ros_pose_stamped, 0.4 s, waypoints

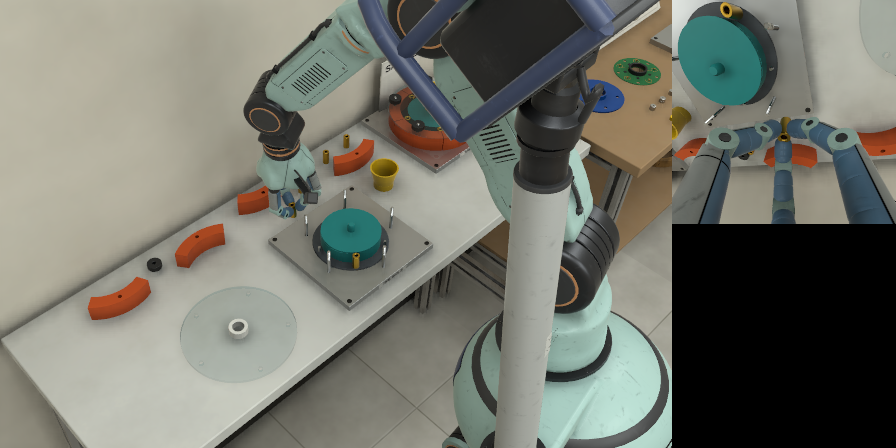R 449 10 951, 3 -16 -99, 80 60 -7, 8, tips 0 -11 146, 11 6 146, -11 6 146. Base. Camera -211 755 1932, 42 -55 -72, -79 -61 1
pose: {position: {x: 0.4486, y: 0.0099, z: 0.9510}, orientation: {x: 0.443, y: 0.893, z: -0.063, w: 0.048}}
gripper: {position: 0.0081}
thumb: {thumb_x: 0.0000, thumb_y: -0.0115, thumb_z: 0.1460}
index: {index_x: 0.0107, index_y: 0.0059, index_z: 0.1459}
middle: {middle_x: -0.0112, middle_y: 0.0056, middle_z: 0.1464}
base: {forward: 0.0000, left: 0.0000, turn_left: 0.000}

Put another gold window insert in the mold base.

pose: {position: {x: 0.4087, y: 0.0023, z: 0.9441}, orientation: {x: 0.620, y: 0.781, z: -0.063, w: 0.028}}
gripper: {position: 0.0000}
thumb: {thumb_x: 0.0000, thumb_y: -0.0059, thumb_z: 0.1433}
index: {index_x: 0.0038, index_y: 0.0018, index_z: 0.1421}
middle: {middle_x: -0.0037, middle_y: 0.0003, middle_z: 0.1423}
base: {forward: -0.0001, left: -0.0002, turn_left: 0.000}
